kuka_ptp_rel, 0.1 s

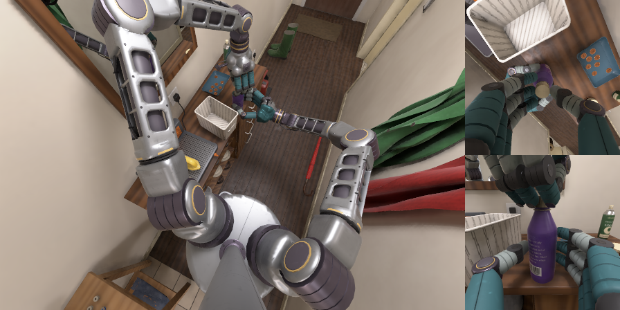R joints 15 92 26 68 55 55 -59, 726 310 88, 0 100 0, 100 0 0, 60, tips 0 -46 232, 37 42 234, 0 42 234, -37 42 234. L joints 30 42 34 91 -48 62 -104, 726 319 210, -1 -2 -100, 60 80 -2, 33, tips 0 32 232, 37 -24 234, 0 -29 235, -37 -24 234. Torso joints 230. Camera 32 27 1020, 35 17 -92, 43 -91 0

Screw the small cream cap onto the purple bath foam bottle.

R: PTP_REL {A1 -0.01, A2 0.08, A3 -0.02, A4 -0.09, A5 -0.02, A6 0.03, A7 0.00}
R: GRIP(44.7)
L: PTP_REL {A1 0.84, A2 0.61, A3 1.54, A4 -0.12, A5 -1.17, A6 0.77, A7 -3.60}
L: GRIP(17.1)
L: SET_thumb({thumb_x 0.0, thumb_y -1.6, thumb_z -0.9})
L: SET_index({index_x 0.0, index_y 1.3, index_z 0.0})
L: SET_ring({ring_x 0.0, ring_y 1.2, ring_z 0.1})
